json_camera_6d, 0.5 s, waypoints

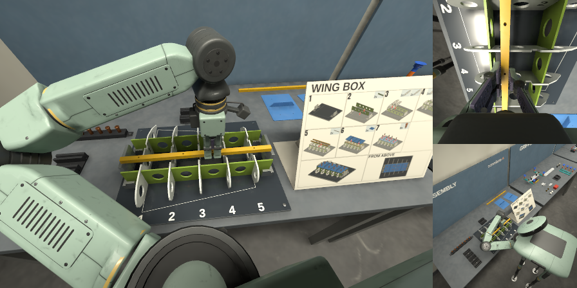R -11 16 454, 0 66 75, -10 -74 66, 13. Base. Head -17 49. Camera 450, 0 -66 -75
{"arm": {"position": [-0.011, 0.016, 0.454], "rotation": [-0.995, 0.075, -0.067, -0.101, -0.745, 0.660], "gripper": 0.013}, "base": [0.000, 0.000, 0.000], "head": [-0.301, 0.849]}

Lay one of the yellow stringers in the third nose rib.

{"arm": {"position": [-0.010, 0.026, 0.465], "rotation": [-0.995, 0.073, -0.069, -0.101, -0.746, 0.658], "gripper": 0.000}, "base": [0.000, 0.000, 0.000], "head": [-0.300, 0.849]}
